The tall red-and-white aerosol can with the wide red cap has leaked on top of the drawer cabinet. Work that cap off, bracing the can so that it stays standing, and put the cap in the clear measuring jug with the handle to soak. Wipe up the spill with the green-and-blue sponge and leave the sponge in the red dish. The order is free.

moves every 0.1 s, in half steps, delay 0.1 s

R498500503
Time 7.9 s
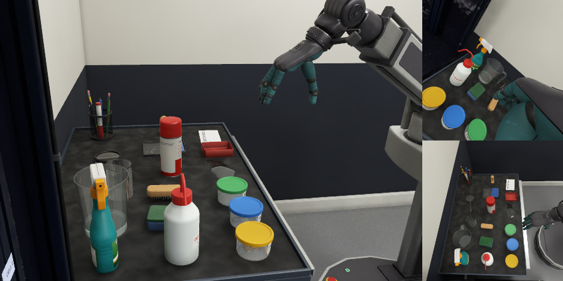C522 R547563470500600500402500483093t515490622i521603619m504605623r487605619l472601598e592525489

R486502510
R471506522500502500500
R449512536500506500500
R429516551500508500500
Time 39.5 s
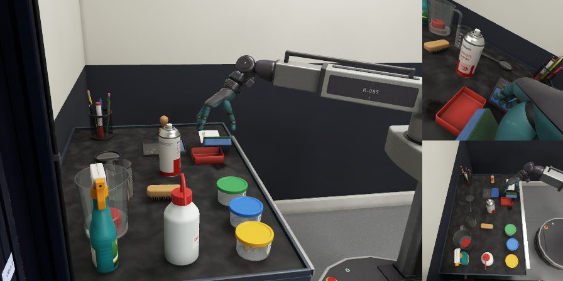C522 R508618566505595470402499481093t515490622i521604619m504605623r488606619l472602598e555572580

R496508524461506493500
R496508524463506494500
R496508524466506494500
R496512517468504493500
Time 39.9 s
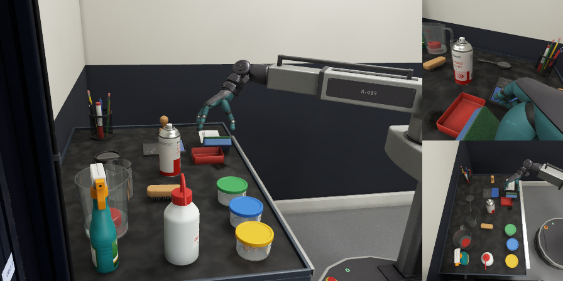C522 R507619570507583445401499486093t515490622i521604619m504605623r488606619l472602598e553579593

R498520506475504495500
R501532491
R504542476496502499500
R503542471498500499500
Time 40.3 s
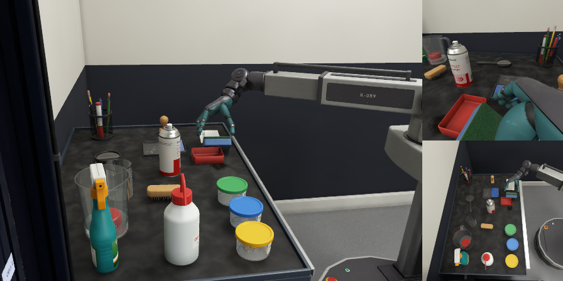C522 R508625568508576435401500488093t515490622i521604619m504605623r488606619l472602598e553587595

R502536475
R500520486
hold
hold
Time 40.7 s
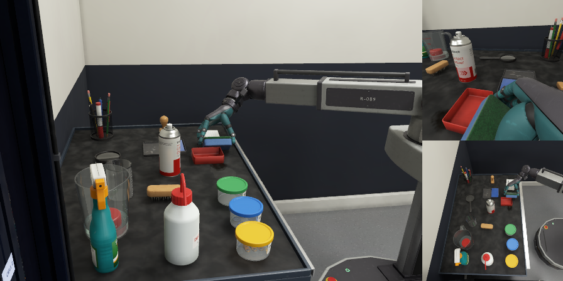C522 R508630565508576435401500488093t515490622i521604619m504605623r488606619l472602598e553591592

hold
Rt502510500i500490503m500490501r499500499l500492504
Rt502512500
Rm500491500r499499500
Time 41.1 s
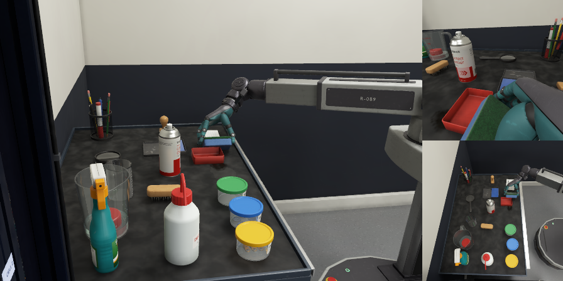C522 R508630565508576435401500488087t516496622i521598621m504599624r487606619l472596601e553591592

Rm500495499r500495501
Rr500494501
hold
Rm500498500r500496500
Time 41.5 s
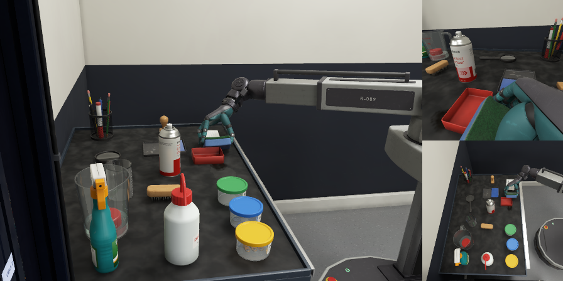C522 R508630565508576435401500488082t517499622i521596621m504596623r487600619l472594602e553591592

Rr500495500
Rr500495500
hold
hold
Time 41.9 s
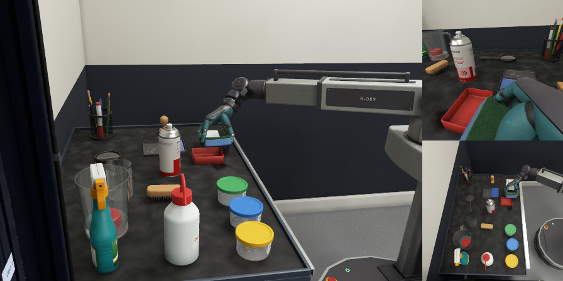C522 R508630565508576435401500488082t517499622i521595621m504596623r487596619l472594602e553591592

R499494497506500502500
R499486497513500502500
R501476496522498503500
R501470496528498505500
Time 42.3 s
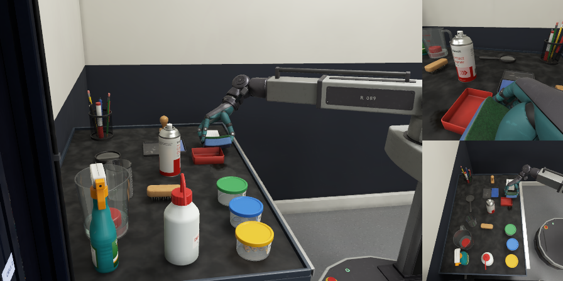C522 R508627565507581442401500487082t517499622i521595622m504596623r487595619l472594602e554586589

R499466494533498505500
R497466491533496505500
R492476480533496505500
R486486467533498505500
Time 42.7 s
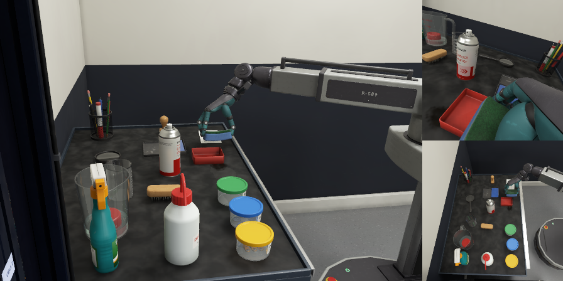C522 R508621563505593464401499485082t517499622i521595622m504596623r487595619l472594602e555576580

R481496453534498506500
R476502443534498506500
R475506444531498504500
R476504450529498503500
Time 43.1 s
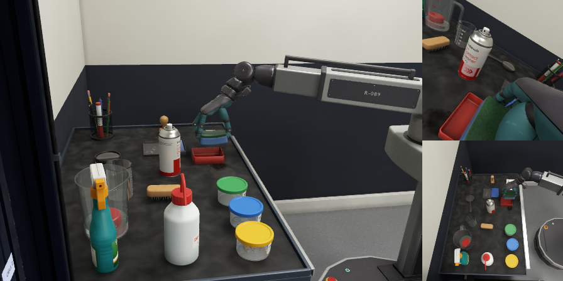C522 R503621553502599487401500483082t517499622i521595622m504596623r487595619l472594602e553573562

R481502461522498503500
R486502471515498503500
R493502486
R499500494502500501500
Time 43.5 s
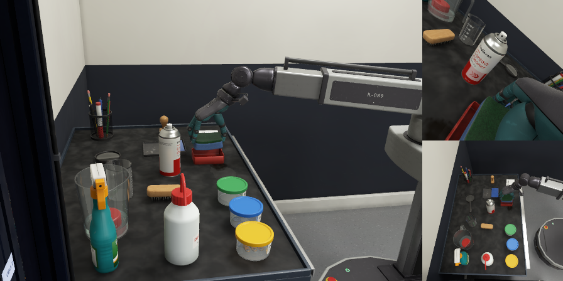C522 R500621547500600499402500482082t517499622i521595622m504596623r487595619l472594602e551572552

R500500500
hold
hold
hold
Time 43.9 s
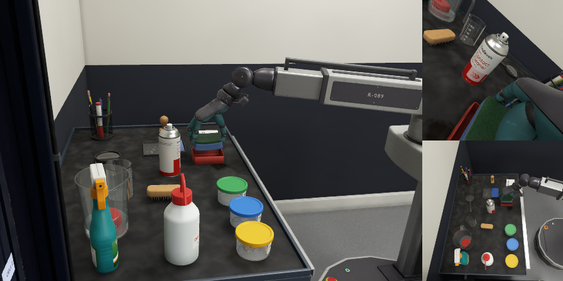C522 R500621547500600499402500482082t517499622i521595622m504596623r487595619l472594602e551572552

R498516499500498500500
R499534494
R499538494500498500500
R499532497
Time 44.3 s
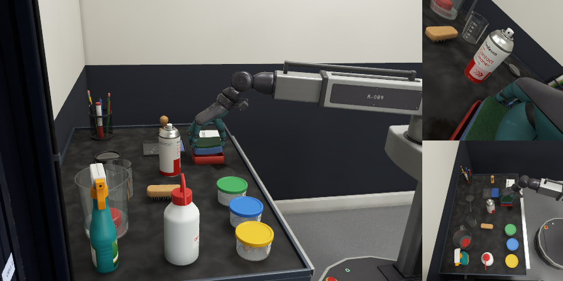C522 R500627547500600500402500481082t517499622i521595622m504596623r487595619l472594602e551577552

R498520499
hold
hold
hold
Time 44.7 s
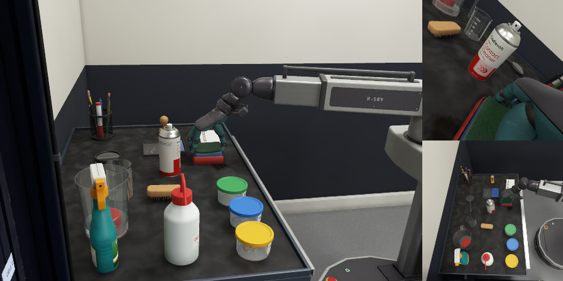C522 R500629546500600500402500481081t517499622i521595622m504595623r487595619l472594602e551579552

Rt498497500i500504499m500504500r501505500l500504498
R499498502t497493500i500508498m500509500r501507500l500506497
R499486502t497489500i500510497m500512500r501511499l500507497
R499474502t498491499i500508497r500506500
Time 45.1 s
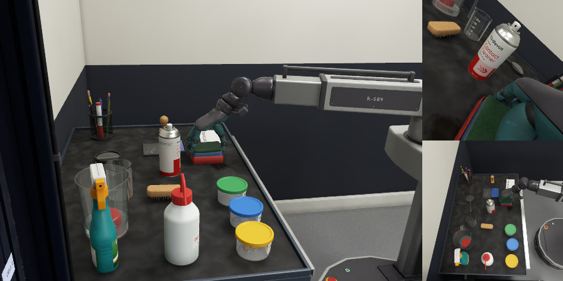C522 R500628547500600500402500481093t514492622i521602619m504603623r488602619l472599600e551578552

R500460500t500496499i500503499m500503500
R500452500t501501500i500499500m500499500
R498458499t501503500m500498500l500501500
R498470499i500498501
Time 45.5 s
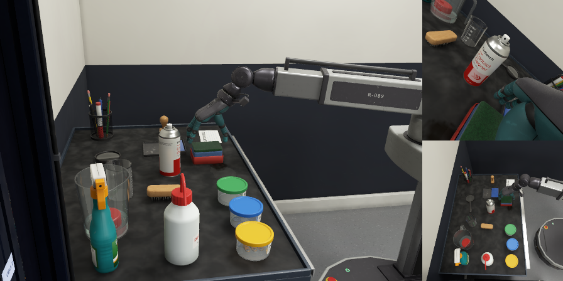C522 R500619547500600500402500481093t514489622i521604619m504606623r488605619l472601599e551570552

R498484499
hold
hold
hold
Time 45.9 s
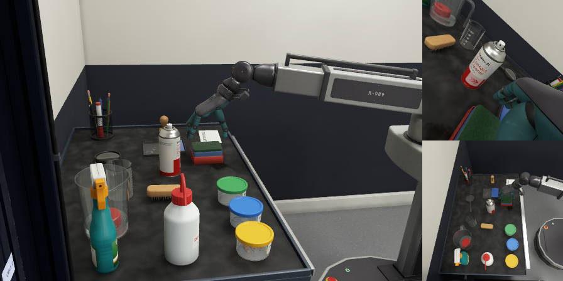C522 R500617546500600500402500481093t515490622i521603619m504605623r488605619l472602598e551569551

R499502504500502500500t500505500i500497501m500496500r500496500l500498501
R499502504500504500500t500509500i500494502m500493500r500493500l500495503
R499502504t500511500i500491502m500490500r500490500l500493504
R499502504t500511500i500490502m500489500r500489500l500494503
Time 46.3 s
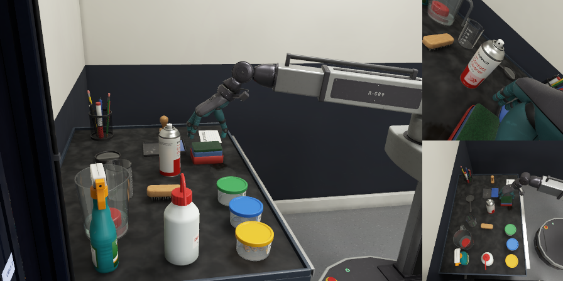C522 R500617547500600500401500483085t515498622i521598621m504599623r488598620l472597601e551569552

R498510503t500511500i500491502m500489500r500489500l500493503
R497522501t500509500i500493501m500489500r500490500l501492503
R499534502t500502500i500492501m500495500r500496500l501492503
R499540502t500500501m500496500r500496500l500498501
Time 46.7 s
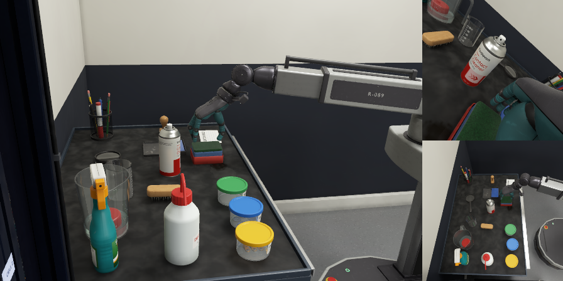C522 R500622547500600499402500483063t515509622i521587623m504586623r488587620l472588605e551573552

R499540502t500500501m500498500l500498501
R500536500t500502500i500499500
R500522500t500503499
R500504500t501513498i500491500m500495499r500496500l500496501
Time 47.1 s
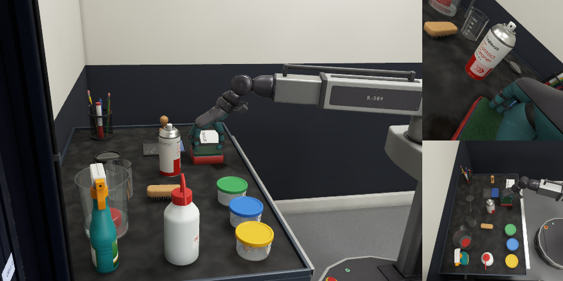C522 R500629548500600499401500483060t515509622i521584623m504585623r488585620l472586605e551578552

R499474502t502526495i499484499m500491499r500493500l500493502
R499452502t502527495i499483499m500490499
R500462500t499491501i500508500m500503501r500503500l500503499
R500486500
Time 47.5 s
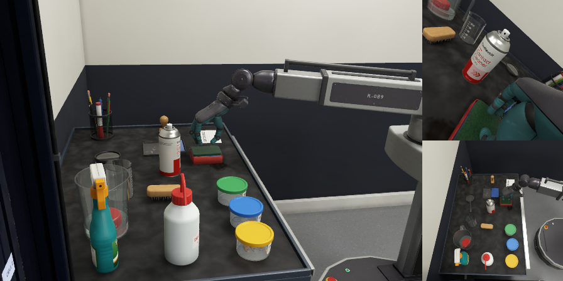C522 R500622548500600500401500483028t516531619i520571623m504577622r488579620l472581607e551573552

hold
hold
R500480500t500496500i500502500m500502500r500502500l500502499
R500458500t500494500i500505500m500506500r500506500l500504499
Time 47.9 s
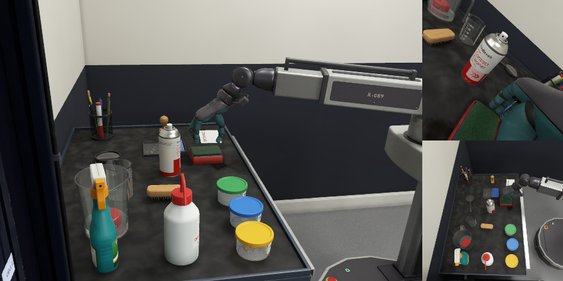C522 R500620548500600500401500483058t515511622i521584623m504584623r488584620l472586605e551571552

R500432500t500492500i500508499m500509500r500509500l500507498
R500416500t500490500i500510498m500511499r500511500l500508497
R500410500t500489500i500510498m500511500r500508500l500508497
R498414499t500488500i500510497m500511500r500511500l500508496
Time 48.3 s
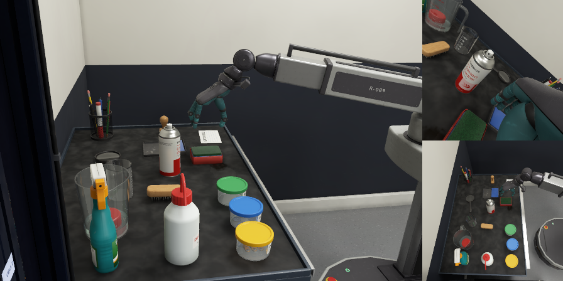C522 R501603548500600500401500483080t515500622i521595622m504596623r488596620l472594602e552557552

R497432501t500490500i500509497m500510500r500507500l500507496
R497452501m500506500r500505500
R497476501r500503500
Rr500503500
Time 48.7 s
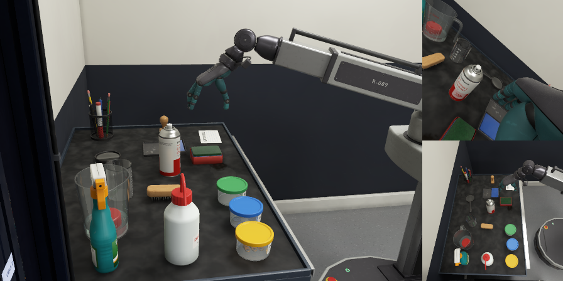C522 R500592548500600500401500483093t515490622i521604619m504605623r488604620l472601599e551548552

hold
hold
hold
hold
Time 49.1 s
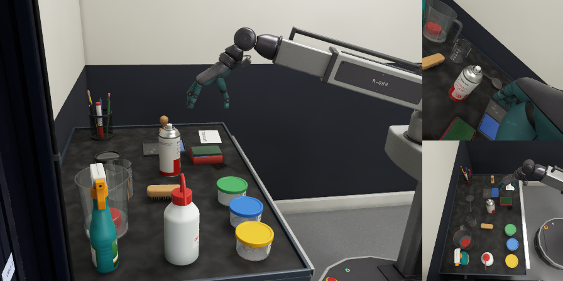C522 R500592548500600500401500483093t515490622i521604619m504605623r488606620l472601598e551548552

hold
hold
hold
hold
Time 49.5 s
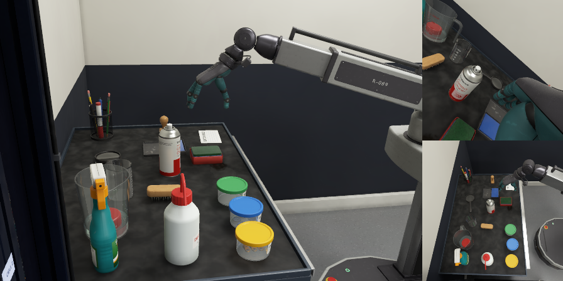C522 R500592548500600500401500483093t515490622i521604619m504605623r488606620l472601598e551548552

hold
hold
hold
hold
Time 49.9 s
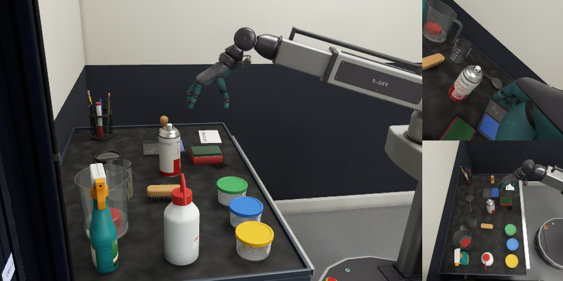C522 R500592548500600500401500483093t515490622i521604619m504605623r488606620l472601598e551548552

hold
hold
hold
hold
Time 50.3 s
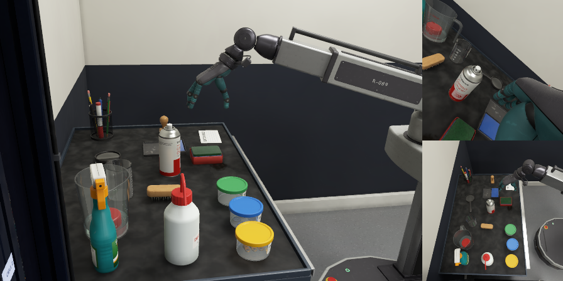C522 R500592548500600500401500483093t515490622i521604619m504605623r488606620l472601598e551548552

done
